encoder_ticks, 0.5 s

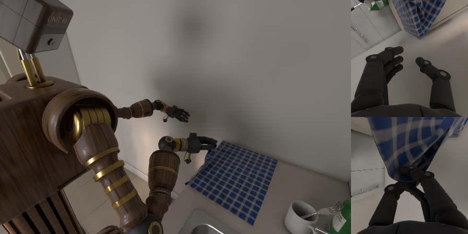R joints -19 48 134 -26 -73 -29, 499 -481 1077, 77 -59 -23, 55 81 -21, 0, tips 0 11 138, 23 -14 140, 0 20 152, -23 -13 139. L joints 54 -17 32 -116 68 63, 723 -182 1034, 13 -95 -28, 48 30 -82, 27, tips 0 23 145, 23 -22 147, 0 -22 147, -23 -22 147. Torso joints 808. Camera -137 -731 1569, 72 53 -45, 59 -81 -2
1826,2594,3576,1748,1214,1714,0,0,11,138,23,-14,140,0,20,152,-23,-13,139,2662,1853,2416,725,2824,2762,27,0,23,145,23,-22,147,0,-22,147,-23,-22,147,808

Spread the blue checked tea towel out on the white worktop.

1826,2595,3576,1748,1214,1715,0,0,22,130,23,-13,139,0,-12,138,-23,-13,139,2499,1898,2760,691,2966,2904,40,0,31,145,23,-29,147,0,-29,147,-23,-29,147,808
